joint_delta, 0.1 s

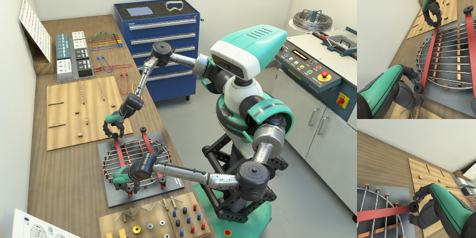R joints 118 33 -112 95 67 -82 101, 598 -149 64, 0 0 -100, 81 -59 0, 38, tips 15 19 124, 24 73 125, 6 73 125, -10 40 61, -22 39 55. L joints 101 50 -91 85 102 -56 -18, 606 173 67, -1 0 -100, -65 76 1, 38, tips 14 -20 124, 24 -73 125, 6 -73 125, -10 -41 60, -22 -40 54. Torso joints 215. Base. Camera 688 890 965, -28 -73 -63, -94 35 1

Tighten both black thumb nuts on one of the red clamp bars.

R508580495558476648296501t500500500i500500500m500500500r500500501l501500502 L547517440596301528879501t500501499i500500500m500501500r500501504l500500503 B500500500
